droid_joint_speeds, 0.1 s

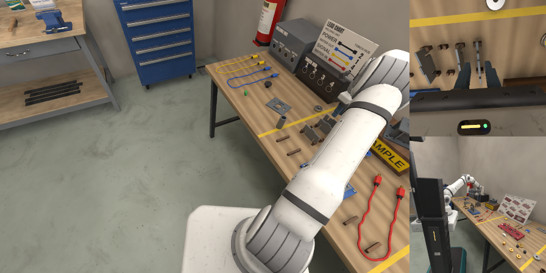R joints 37 54 64 0 62 -63, 612 -416 101, 0 0 -100, 45 -89 0, 26. Torso joints 490. Base. Head 4 54. Camera -2 154 712, 59 4 -81, 6 -100 0

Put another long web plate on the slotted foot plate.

[0.00, 0.02, 0.00, 0.00, -0.02, 0.00, 0.77, 0.000, 0.000, 0.000, 0.00, 0.00, 0.00]
